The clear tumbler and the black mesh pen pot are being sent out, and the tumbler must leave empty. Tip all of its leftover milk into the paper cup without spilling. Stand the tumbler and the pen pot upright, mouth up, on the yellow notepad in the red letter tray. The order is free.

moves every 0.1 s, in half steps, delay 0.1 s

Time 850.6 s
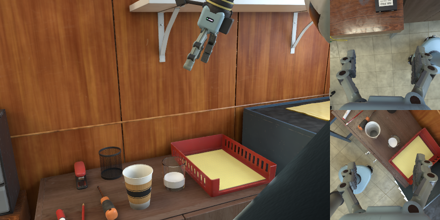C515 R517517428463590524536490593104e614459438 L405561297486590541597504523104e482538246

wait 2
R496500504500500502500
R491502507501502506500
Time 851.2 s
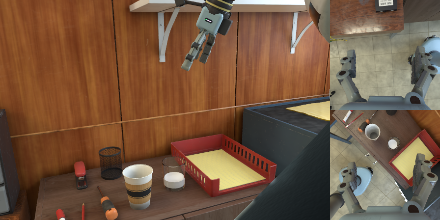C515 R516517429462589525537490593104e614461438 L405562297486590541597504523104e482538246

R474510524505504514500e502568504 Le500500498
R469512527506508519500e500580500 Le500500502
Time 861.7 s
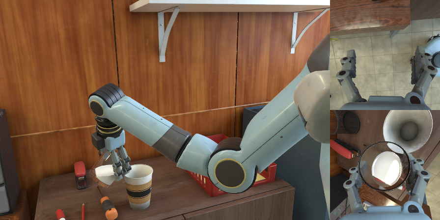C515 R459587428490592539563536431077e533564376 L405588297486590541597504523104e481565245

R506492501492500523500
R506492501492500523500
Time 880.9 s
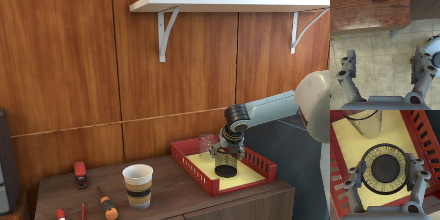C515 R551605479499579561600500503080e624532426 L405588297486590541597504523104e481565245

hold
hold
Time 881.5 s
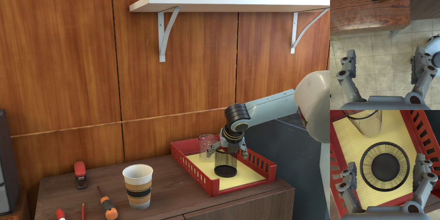C515 R551604477499579561600500503104e625530427 L405588297486590541597504523104e481565245

R487454439
R476446432
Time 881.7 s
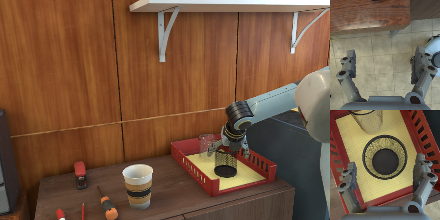C515 R551601474498579561600500503104e624523430 L405588297486590541597504523104e481565245

R468444435
R463448444
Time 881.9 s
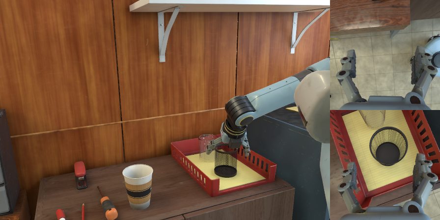C515 R548594465498579561600500503104e623520432 L405588297486590541597504523104e481565245

R466460459
R474474474
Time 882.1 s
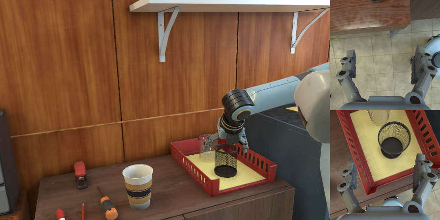C515 R544588458498579561600500503104e623527429 L405588297486590541597504523104e481565245

R485486485
R495496493500500500500
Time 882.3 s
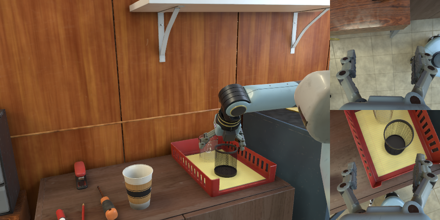C515 R541585455499579561600500502104e621536426 L405588297486590541597504523104e481565245

hold
hold
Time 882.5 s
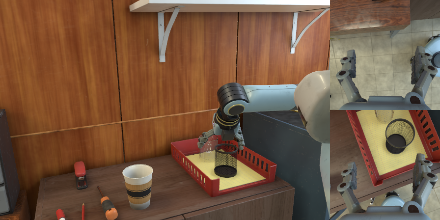C515 R540585454499579561600500503104e621538425 L405588297486590541597504523104e481565245

hold
hold
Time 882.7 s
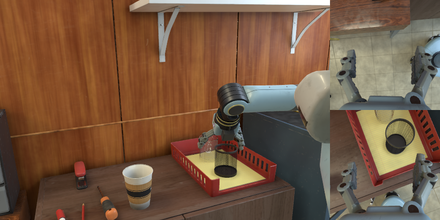C515 R540585454499579561600500502104e621538425 L405588297486590541597504523104e481565245

hold
hold
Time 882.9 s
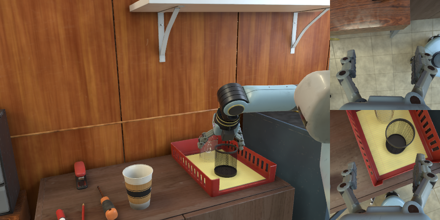C515 R540585454499579561600500502104e621538425 L405588297486590541597504523104e481565245

hold
hold
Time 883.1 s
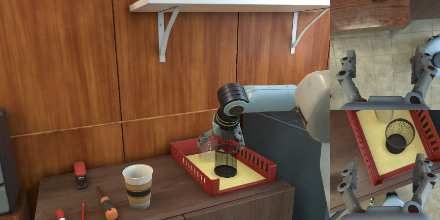C515 R540585454499579561600500502104e621538425 L405588297486590541597504523104e481565245

hold
hold
